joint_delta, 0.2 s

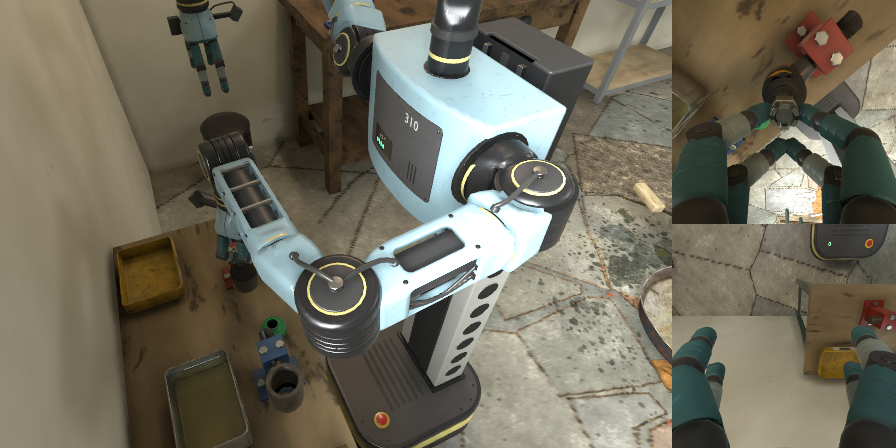R joints 19 121 -7 114 -58 91 107, 352 -408 334, 0 0 -100, 0 100 0, 112, tips 19 -66 131, 19 66 131, -19 66 131, -19 -66 131. L joints 83 10 -87 96 -97 93 -50, 398 -44 157, 0 1 -100, -71 -71 0, 18, tips 18 17 130, 19 -17 131, -19 -3 131, -19 7 131. Torso joints 730. Base. Camera 457 494 778, -28 -63 -72, -91 41 0

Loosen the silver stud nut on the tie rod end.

R502500499501500500500500 L495491505500497506677485t500487495i500522490m500521487r500479488
